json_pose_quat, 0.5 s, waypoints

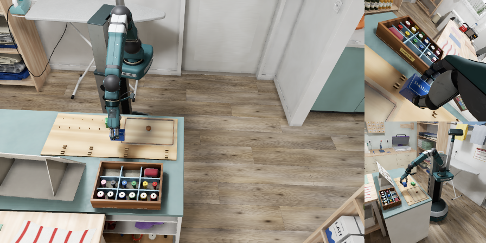R 190 -611 125, -1 5 -100, 18 -98 -5, 37, tips 15 20 124, 22 71 126, 5 72 126. Base. Camera 611 -1389 1133, -10 67 -73, 98 21 6
{"arm": {"position": [0.190, -0.611, 0.125], "rotation": [0.028, -0.995, -0.092, 0.000], "gripper": 0.037, "thumb": [0.015, 0.020, 0.124], "index": [0.022, 0.071, 0.126], "middle": [0.005, 0.072, 0.126]}, "base": [0.000, 0.000, 0.000]}

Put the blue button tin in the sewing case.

{"arm": {"rotation": [0.028, -0.995, -0.092, 0.001], "gripper": 0.022, "thumb": [0.016, 0.033, 0.122], "index": [0.021, 0.063, 0.124], "middle": [0.005, 0.067, 0.124]}, "base": [0.089, -0.010, -0.223]}
